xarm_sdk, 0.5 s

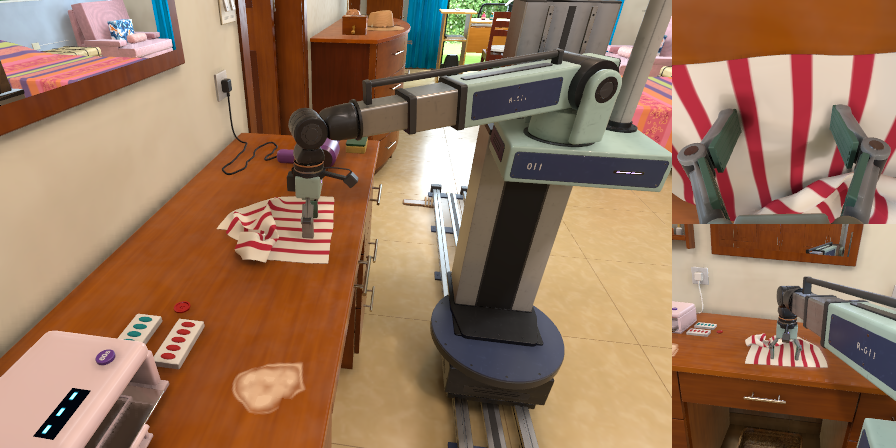R 311 -572 8, -1 0 -100, 100 9 -1, 78. Base. Camera 1110 -388 505, -85 -13 -52, -16 99 1
arm.set_servo_cartesian([311.1, -571.9, 7.9, -179.7, 0.1, 95.4])
arm.set_gripper_position(694)
base.move(0.0, 0.0, 0.0)

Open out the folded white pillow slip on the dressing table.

arm.set_servo_cartesian([362.8, -564.8, 5.1, -179.9, -0.1, 70.8])
arm.set_gripper_position(672)
base.move(-0.1, 0.0, 0.0)
